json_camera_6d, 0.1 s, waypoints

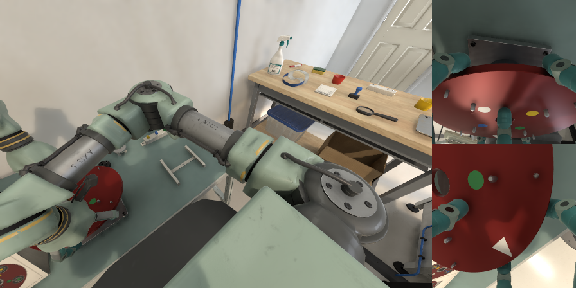R -337 210 383, -29 45 85, 71 69 -13, 84, tips 0 -50 146, 44 25 147, -43 25 147. L -478 123 461, 24 80 55, 19 -60 78, 82, tips 0 53 146, 44 -22 147, -39 -22 146. Base. Camera 538, 1 -68 -73
{"right": {"position": [-0.337, 0.210, 0.383], "rotation": [0.644, -0.563, 0.519, 0.709, 0.693, -0.128], "gripper": 0.084, "thumb": [0.000, -0.050, 0.146], "index": [0.044, 0.025, 0.147], "middle": [-0.043, 0.025, 0.147]}, "left": {"position": [-0.478, 0.123, 0.461], "rotation": [-0.951, 0.088, 0.295, 0.187, -0.598, 0.780], "gripper": 0.082, "thumb": [0.000, 0.053, 0.146], "index": [0.044, -0.022, 0.147], "middle": [-0.039, -0.022, 0.146]}, "base": [0.000, 0.000, 0.000]}

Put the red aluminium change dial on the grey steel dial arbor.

{"right": {"position": [-0.340, 0.211, 0.388], "rotation": [0.642, -0.563, 0.520, 0.708, 0.695, -0.122], "gripper": 0.069, "thumb": [0.000, -0.051, 0.146], "index": [0.037, 0.014, 0.146], "middle": [-0.037, 0.017, 0.146]}, "left": {"position": [-0.475, 0.128, 0.464], "rotation": [-0.950, 0.091, 0.299, 0.188, -0.599, 0.778], "gripper": 0.068, "thumb": [0.000, 0.048, 0.146], "index": [0.039, -0.024, 0.147], "middle": [-0.040, -0.021, 0.147]}, "base": [0.000, 0.000, 0.000]}
